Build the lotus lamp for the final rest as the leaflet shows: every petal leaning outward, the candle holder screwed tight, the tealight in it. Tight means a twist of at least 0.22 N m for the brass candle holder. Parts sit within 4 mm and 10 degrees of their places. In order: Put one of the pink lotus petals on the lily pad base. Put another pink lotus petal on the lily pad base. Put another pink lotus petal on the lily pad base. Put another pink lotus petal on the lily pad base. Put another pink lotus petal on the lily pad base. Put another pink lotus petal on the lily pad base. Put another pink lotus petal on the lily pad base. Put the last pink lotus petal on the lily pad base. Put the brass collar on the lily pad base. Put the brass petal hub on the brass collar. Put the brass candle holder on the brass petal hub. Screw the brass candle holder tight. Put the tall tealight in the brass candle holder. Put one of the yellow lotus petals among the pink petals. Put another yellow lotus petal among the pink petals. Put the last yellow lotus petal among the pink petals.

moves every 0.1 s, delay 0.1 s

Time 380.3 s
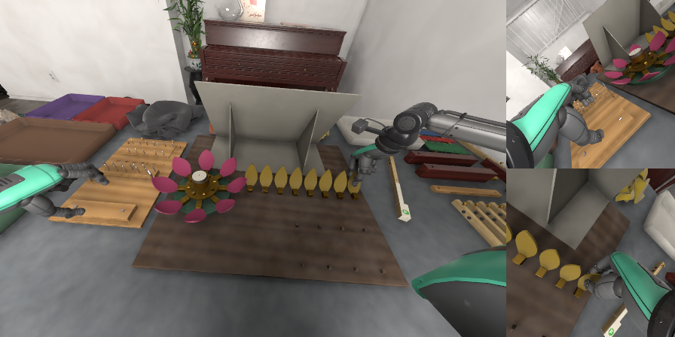C545 R586599334498590456505545589000t518545623i522558627m506558627r490540566l479539560e625531259 L415588308516591539466542416058t515490624i524416625m506417626r490459566l479461560e378540189

Rt503532481i497480491m499481489r500500497
Rm501483490r500500497l501501497
Rt503532482r500500497
Ri492480491r500500497l500500498
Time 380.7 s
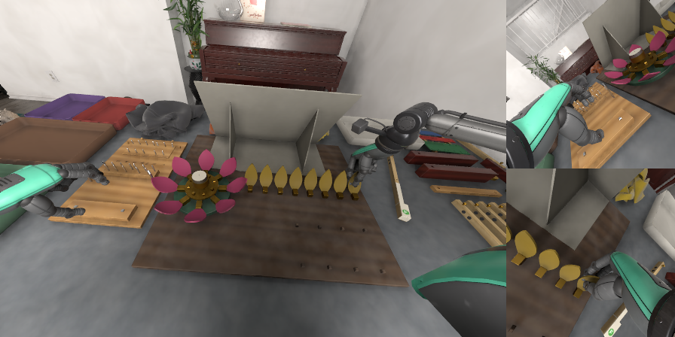C545 R586599334498590455505545589000t518544623i528555626m502555626r490540562l479540556e625531259 L415588308516591539466542416058t515490624i524416625m506417626r490459566l479461560e378540189

Rr500500497l500500498
Rt503533481l500500498
Rt505533480m503483490r500501497l500501498
hold
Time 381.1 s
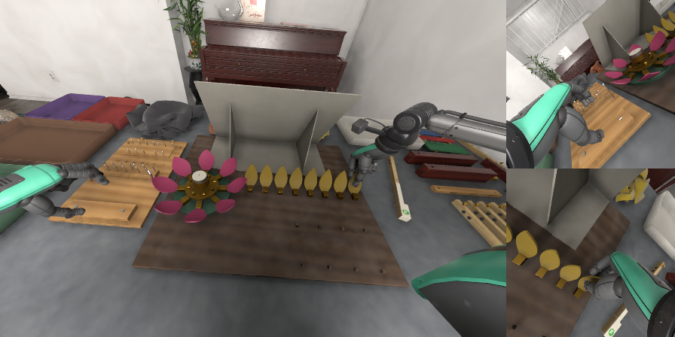C545 R586599334497589455505545589000t516545623i521557626m502556626r490540559l479540553e625531259 L415588308516591539466542416058t515490624i524416625m506417626r490459566l479461560e378540189

hold
Rt503531482i499479491m499484492r500501499l500501498
Rt502525487i499483493m499488494l500501499
Rt501509496i501494498m500496498l500500501
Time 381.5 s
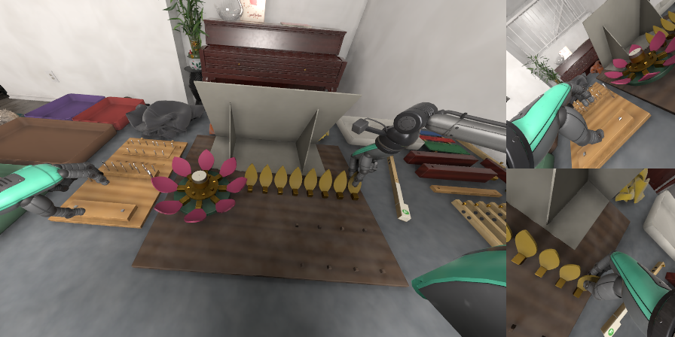C545 R586599334498589455505545589000t518545623i518557626m506556626r490541557l478542551e625531259 L415588308516591539466542416058t515490624i524416625m506417626r490459566l479461560e378540189

Rt501500500i502500500m501500500r500499501l500499501
Rt500499500i501501500m500501500
Rt499498500i500501500m500501500
Ri500502499m500502499
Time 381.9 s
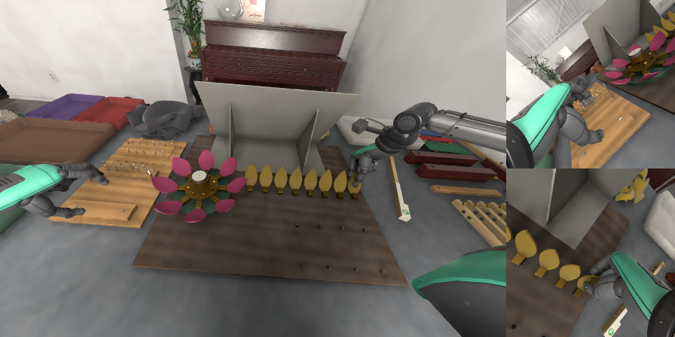C545 R586599334498589455505545589001t518543624i521559627m507558627r490541558l478541552e625531259 L415588308516591539466542416058t515490624i524416625m506417626r490459566l479461560e378540189

Rt499494500i500505499m500505499r500500501l501500501
Rt498489501i501507499m500507499r500500504l500500502
Ri502504500m500504500r500499504l501499505
Ri502500500m500501500r500498503
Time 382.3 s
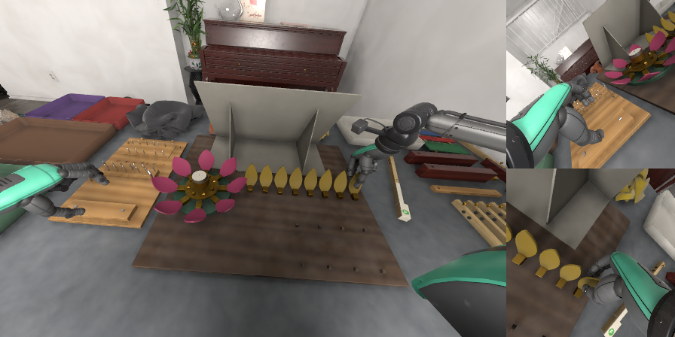C545 R586599334498589455505545589017t516533624i521565626m507565626r491540561l478540555e625531259 L415588308516591539466542416058t515490624i524416625m506417626r490459566l479461560e378540189

Rt499498500i502498500r500500502l500499504
Rt499499500r500500502
hold
Rr500500502l500500501
hold
Rt500502500i500497500m500496499r499501502
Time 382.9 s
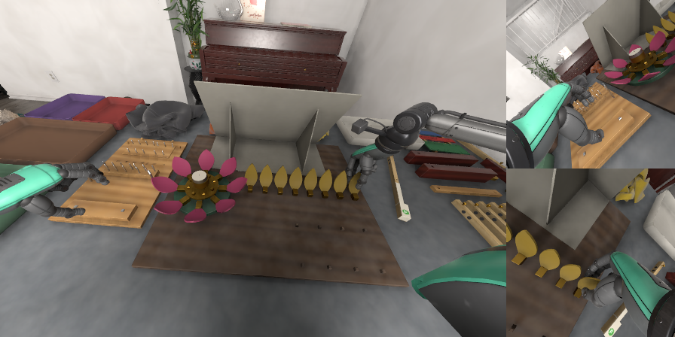C545 R586599334498589455505545589017t515531624i523563626m507564626r491539564l478539559e625531259 L415588308516591539466542416058t515490624i524416625m506417626r490459566l479461560e378540189

Rt500505500i500495500m500494499
Ri500494500m500494500
Rt500504500i500494500m500495500
Rt500504500i500494500m500495500
